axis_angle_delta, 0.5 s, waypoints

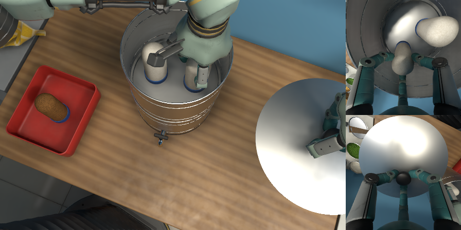R 560 -232 365, 0 0 -100, 0 100 0, 22, tips 0 -20 146, 17 12 146, -14 9 146. L 602 13 254, 0 0 -100, -6 100 0, 44, tips 0 28 146, 26 -16 146, -26 -18 146. Camera 368 -74 797, 21 13 -97, 54 -84 1

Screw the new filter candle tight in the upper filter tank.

right position: 0.0 0.0 0.1; rotation: -0.71 -0.68 -0.18 0.1; gripper: 0.7; thumb: -0.2 2.0 -1.0; index: -2.7 -1.5 -1.8; middle: 2.6 -1.2 -1.7
left position: 0.0 -0.2 1.8; rotation: 0.02 -0.02 1.00 20.3; gripper: 4.6; thumb: 0.0 0.3 0.0; index: 0.2 -0.1 0.0; middle: 0.0 0.3 0.0
